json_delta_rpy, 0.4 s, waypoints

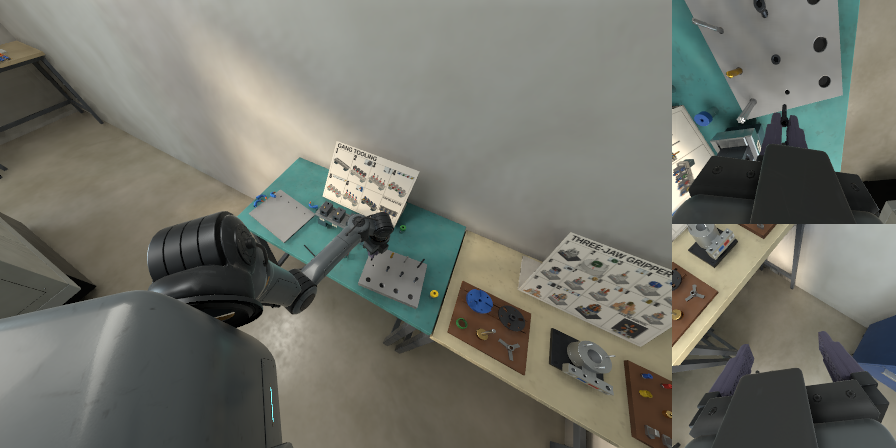R 531 -295 1105, 61 -12 -79, -4 -99 11, 94. L 427 441 970, 0 0 -100, -90 -43 0, 11. Base. Head 76 56. Camera 177 69 1800, 14 55 -83, 97 -24 0

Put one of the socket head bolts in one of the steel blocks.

{"right": {"position": {"x": -0.1, "y": 0.7, "z": -0.2}}, "left": {"position": {"x": -48.9, "y": 123.0, "z": 54.2}, "rotation": {"roll": -0.1, "pitch": 0.0, "yaw": 19.9}, "grip": 0.00}}
